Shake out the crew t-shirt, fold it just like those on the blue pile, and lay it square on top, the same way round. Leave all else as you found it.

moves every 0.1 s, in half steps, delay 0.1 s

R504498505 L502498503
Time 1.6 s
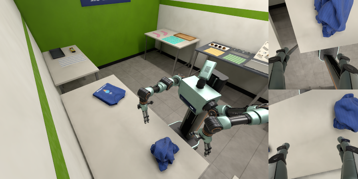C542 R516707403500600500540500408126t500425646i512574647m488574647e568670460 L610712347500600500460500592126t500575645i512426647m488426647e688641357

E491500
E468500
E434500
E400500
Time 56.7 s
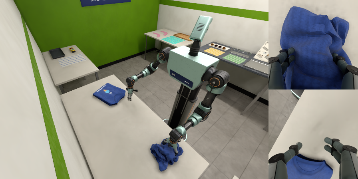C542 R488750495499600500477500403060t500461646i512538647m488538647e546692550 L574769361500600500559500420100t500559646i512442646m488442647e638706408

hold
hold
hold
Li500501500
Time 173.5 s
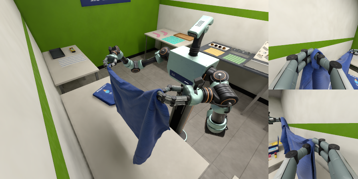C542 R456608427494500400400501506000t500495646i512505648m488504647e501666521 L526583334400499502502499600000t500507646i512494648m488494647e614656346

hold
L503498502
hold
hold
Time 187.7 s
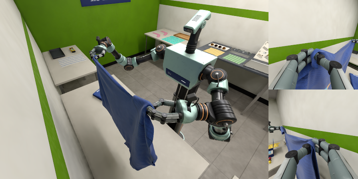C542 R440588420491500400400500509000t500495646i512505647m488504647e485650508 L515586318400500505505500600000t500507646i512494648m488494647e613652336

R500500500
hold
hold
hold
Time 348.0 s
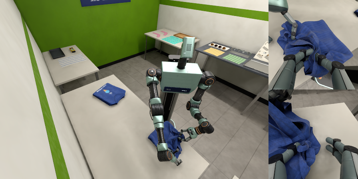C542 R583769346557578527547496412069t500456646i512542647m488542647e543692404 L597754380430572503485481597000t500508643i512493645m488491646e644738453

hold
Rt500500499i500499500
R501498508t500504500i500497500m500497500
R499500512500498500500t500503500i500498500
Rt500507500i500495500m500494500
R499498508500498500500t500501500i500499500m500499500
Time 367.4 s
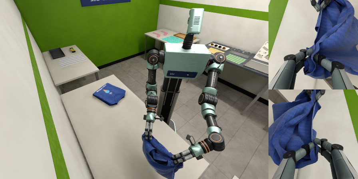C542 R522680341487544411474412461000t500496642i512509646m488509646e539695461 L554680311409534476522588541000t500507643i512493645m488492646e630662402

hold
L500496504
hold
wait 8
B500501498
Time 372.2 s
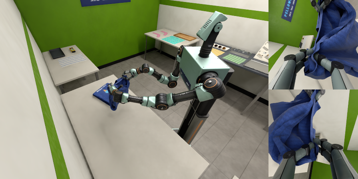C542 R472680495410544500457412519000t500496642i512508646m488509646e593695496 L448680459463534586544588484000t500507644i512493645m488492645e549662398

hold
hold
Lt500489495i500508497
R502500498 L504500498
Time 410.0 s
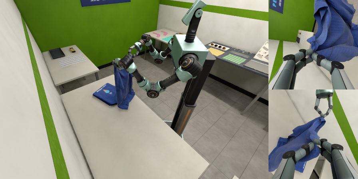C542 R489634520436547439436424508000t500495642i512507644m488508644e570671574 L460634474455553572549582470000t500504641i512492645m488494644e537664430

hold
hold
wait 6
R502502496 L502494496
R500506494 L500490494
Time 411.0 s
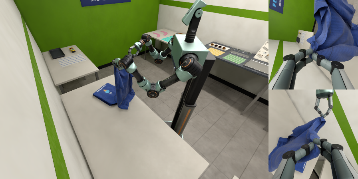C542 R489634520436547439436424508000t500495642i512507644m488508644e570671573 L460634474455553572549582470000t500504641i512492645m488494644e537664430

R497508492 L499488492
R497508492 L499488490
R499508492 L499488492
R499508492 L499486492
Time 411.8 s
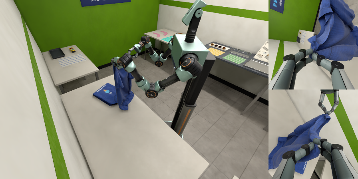C542 R488638518436547439436424508000t500495642i512507644m488508644e570675566 L458630472455553571549582470000t500504641i512492645m488494644e534662427

hold
hold
hold
hold
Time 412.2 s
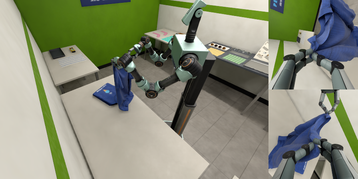C542 R488638518436547439436424508000t500495642i512507644m488508644e570675565 L458630472455553571549582470000t500504641i512492645m488494644e533662426

hold
B503498500
B513493500
B526486500
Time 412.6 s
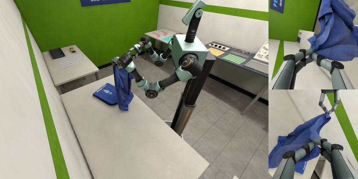C542 R487638518436547439436423508000t500495642i512507644m488508644e569675565 L458630472455553572549582470000t500504641i512492645m488494644e533662427

B540479501
B548475501
B554472501
B553472501
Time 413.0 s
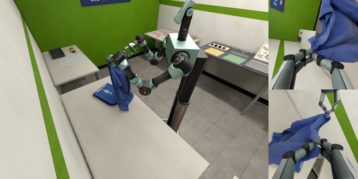C542 R472638527436547439436423507000t500495642i512507644m488508644e556675573 L442630481454553571549582470000t500504641i512492645m488494644e520662435

B548474501
B538480501
B525487501
B510495500
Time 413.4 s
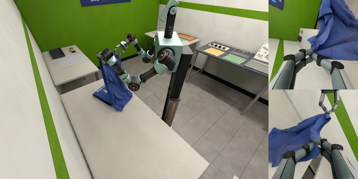C542 R452639539437547438436424508000t500495642i512507644m488508644e537675586 L423631493454554571549582470000t500504641i512492645m488494644e501662447

hold
hold
hold
hold
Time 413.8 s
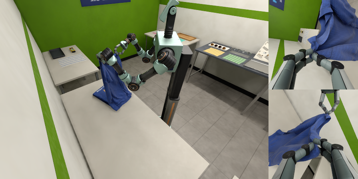C542 R454637538437547439436423507000t500495642i512507644m488508644e535675587 L425629492454553571549582470000t500504641i512492645m488494644e499662448

hold
hold
hold
hold
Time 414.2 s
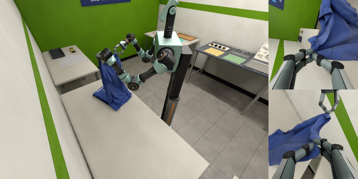C542 R452638540437547439436424508000t500495642i512507644m488508644e534675587 L422630493454553571549582470000t500504641i512492645m488494644e499662448

hold
hold
hold
hold
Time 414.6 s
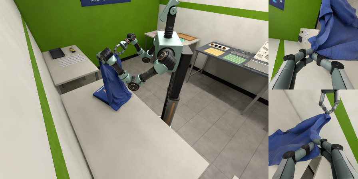C542 R453638539437547439436424507000t500495642i512507644m488508644e534675587 L424630493454553571549582470000t500504641i512492645m488494644e499662448

hold
hold
hold
hold
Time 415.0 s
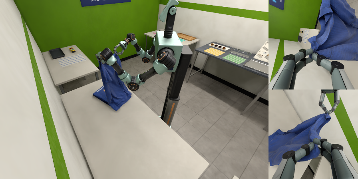C542 R452638539437547439436424507000t500495642i512507644m488508644e534675587 L423630493454553571549582470000t500504641i512492645m488494644e499662448

hold
hold
hold
hold
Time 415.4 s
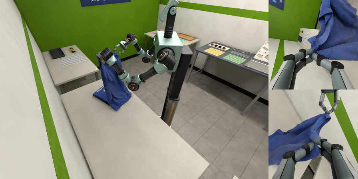C542 R453638539437547439436424507000t500495642i512507644m488508644e534675587 L423630493454553571549582470000t500504641i512492645m488494644e499662448

hold
hold
hold
hold
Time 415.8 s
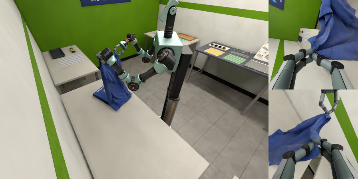C542 R453638539437547439436424507000t500495642i512507644m488508644e534675587 L423630493454553571549582470000t500504641i512492645m488494644e499662448

hold
hold
hold
hold
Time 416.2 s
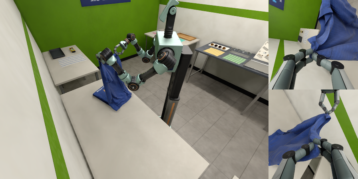C542 R452638539437547439436424507000t500495642i512507644m488508644e534675587 L423630493454553571549582470000t500504641i512492645m488494644e499662448

hold
hold
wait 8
B496503503
B487511509
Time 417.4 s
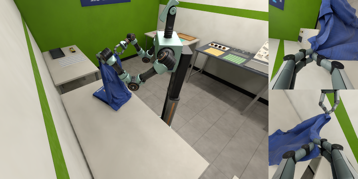C542 R453638539437547439436424507000t500495642i512507644m488508644e534675587 L423630493454553571549582470000t500504641i512492645m488494644e499662448

B474522517
B463530524
B455537530
B454538531
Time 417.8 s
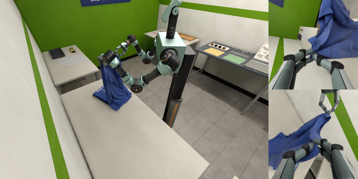C542 R460639524440547435435424504000t500495642i512507644m488508644e542675572 L433631476451554569551582473000t500504641i512492645m488494644e515662430

B454537530
B460531526
B472522519
B485512511
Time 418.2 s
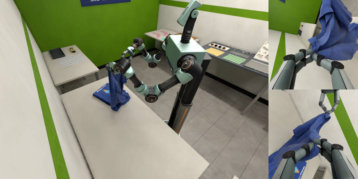C542 R478637496445547431436423498000t500495642i512507644m488508644e552675555 L455629446445552565552582478000t500504641i512492645m488494644e536662413

hold
hold
hold
hold
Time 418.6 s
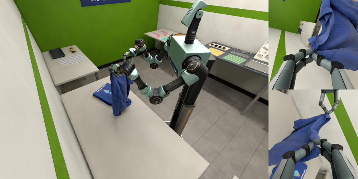C542 R478638495446547430435424498000t500495642i512507644m488508644e552675554 L455630445445553564553582478000t500504641i512492645m488494644e537661411

hold
hold
hold
hold
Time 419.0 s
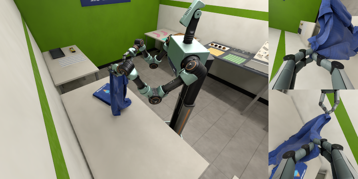C542 R479638494446547430436423498000t500495642i512507644m488508644e553675554 L456630445444553564553582478000t500504641i512492645m488494644e537662411

hold
hold
hold
hold
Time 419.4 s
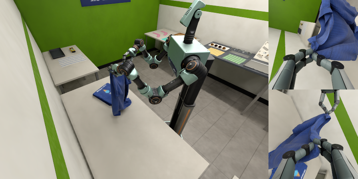C542 R478638495446547430435424498000t500495642i512507644m488508644e553675554 L456630445445553564553582478000t500504641i512492645m488494644e537662411

R515486491498498498500 L504486500500508500500
R521476484494496494500 L498476502502516500500
R524470480493494491500 L492470501502518502500
R522472480493494491500 L492472501502518502500
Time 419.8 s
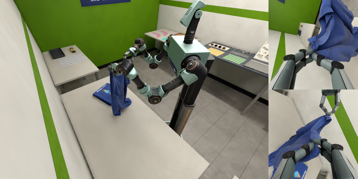C542 R481635493449547428433425499000t500495642i512507644m488508644e550674552 L456627445449553568551582475000t500504641i512492645m488494644e534658409

R524470480493492491500 L494472502500520502500
R526470482495492492500 L498472504500520502500
R527468482495494492500 L498470504502520502500
R526470482492494493500i500482491 L496470504502518500500
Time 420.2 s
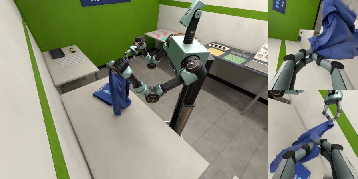C542 R485630489455547424429430499000t500495642i512507644m488508644e545672548 L454622446458552574546583468000t500504641i512492645m488494644e529651406

R524470480493494491500 L494470502502518500500
R524472482493494491500 L494470504502520502500
R524470480493494491500 L494470504502520502500
R524470480493492491500 L496470504500520502500
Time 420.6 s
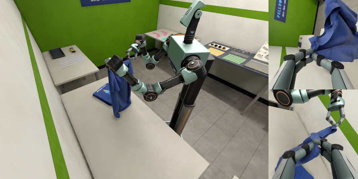C542 R490624485461545419425434499000t500495642i512507644m488508644e541670543 L452616447469551580541583463000t500504641i512492645m488494644e525643404

R524470482495492492500 L496470504500518502500
R526470482494494494500 L496472504502518502500
R526470482492494493500 L496470504502518500500
R524474482493494491500 L496472504500518500500
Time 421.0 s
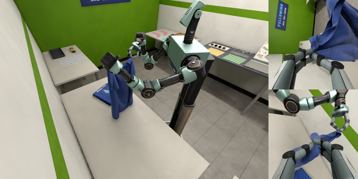C542 R494618480467543416422438499000t500495642i512507644m488508644e536668538 L451611448479550584535584459000t500504641i512492645m488494644e521635404

R515482489 L500480504
R508490497498498498500
R504498500 L504498500
hold
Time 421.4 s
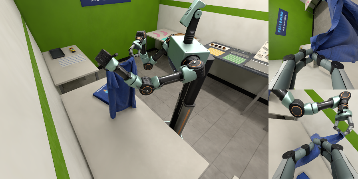C542 R496615478471542414420441499000t500495642i512507644m488508644e535667535 L450608448485550585532584456000t500504641i512492645m488494644e519631404

hold
hold
hold
hold
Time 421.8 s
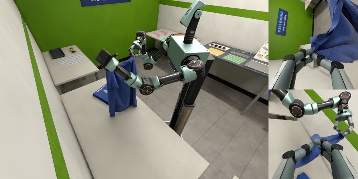C542 R496616478471542414420441499000t500495642i512507644m488508644e535667535 L450608448485550585532584456000t500504641i512492645m488494644e519631404

hold
hold
hold
hold
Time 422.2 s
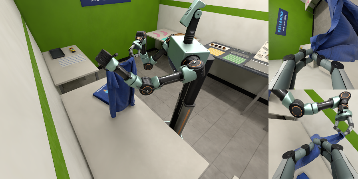C542 R496616478471542414420441499000t500495642i512507644m488508644e535667535 L450608448485550585532584456000t500504641i512492645m488494644e519631404

hold
E507499
E527498
E557496
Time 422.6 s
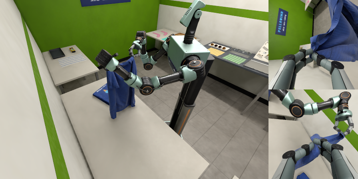C542 R496616478471542414420441499000t500495642i512507644m488508644e535667535 L450608448485550585532584456000t500504641i512492645m488494644e519631404

E590494
E620492
E644490
E658489
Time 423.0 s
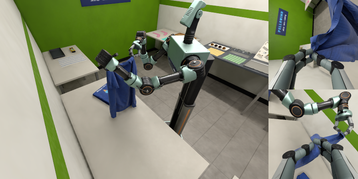C542 R496616478471542414420441499000t500495642i512507644m488508644e535667535 L450608448485550585532584456000t500504641i512492645m488494644e519631404

E664488
E660489
E645490
E621491
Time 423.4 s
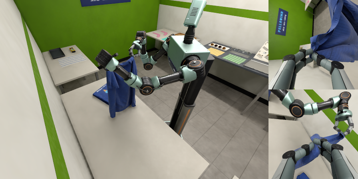C542 R496616478471542414420441499000t500495642i512507644m488508644e535667535 L450608448485550585532584456000t500504641i512492645m488494644e519631404

E591493
E556496
hold
hold
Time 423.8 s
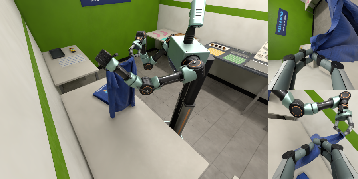C542 R496616478471542414420441499000t500495642i512507644m488508644e535667535 L450608448485550585532584456000t500504641i512492645m488494644e519631404

hold
hold
hold
hold
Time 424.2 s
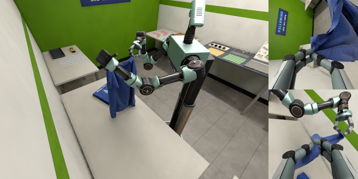C542 R496616478471542414420441499000t500495642i512507644m488508644e535667535 L450608448485550585532584456000t500504641i512492645m488494644e519631404

hold
hold
hold
hold
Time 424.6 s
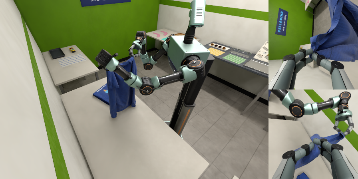C542 R496616478471542414420441499000t500495642i512507644m488508644e535667535 L450608448485550585532584456000t500504641i512492645m488494644e519631404

hold
hold
hold
E499500
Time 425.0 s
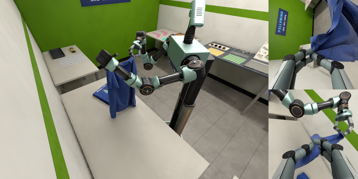C542 R496616478471542414420441499000t500495642i512507644m488508644e535667535 L450608448485550585532584456000t500504641i512492645m488494644e519631404

E486501
E462504
E430507
E397511
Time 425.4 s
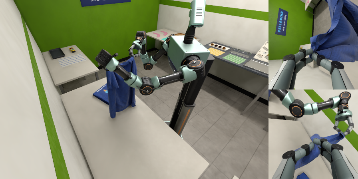C542 R496616478471542414420441499000t500495642i512507644m488508644e535667535 L450608448485550585532584456000t500504641i512492645m488494644e519631404

E369514
E348516
E337517
E337517
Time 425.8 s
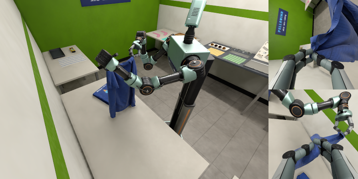C542 R496616478471542414420441499000t500495642i512507644m488508644e535667535 L450608448485550585532584456000t500504641i512492645m488494644e519631404

E347516
E363514
E388511
E422508
